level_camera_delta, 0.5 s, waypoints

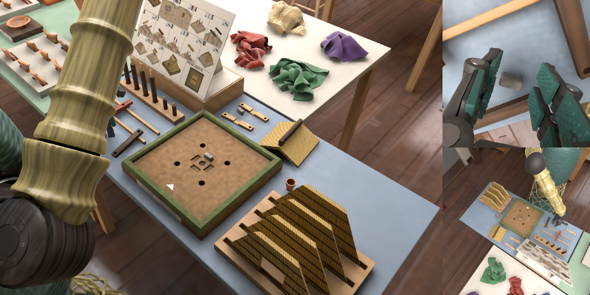R -379 861 923, 0 100 0, 15 0 -99, 41. Base. Camera 877, 0 72 70, 100 0 0

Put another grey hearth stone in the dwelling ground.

R499521500500499501500 B500500500
